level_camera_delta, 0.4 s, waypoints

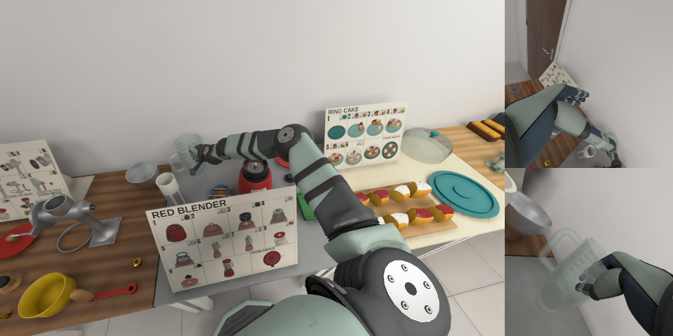R -240 564 548, -27 93 26, -60 -37 71, 3, tips 13 29 105, 18 45 105, 4 44 105, -10 47 102. L -439 15 179, 41 33 85, 90 -32 -31, 81, tips 13 10 103, 18 -89 104, 3 -89 105, -11 -90 102. Base. Head -28 49. Camera 708, 0 75 66, 100 0 0

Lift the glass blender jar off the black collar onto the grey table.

R500501499502500501516t499492499i500512500m500510500r500509500 L500500500500500500500 B500500500 E500500
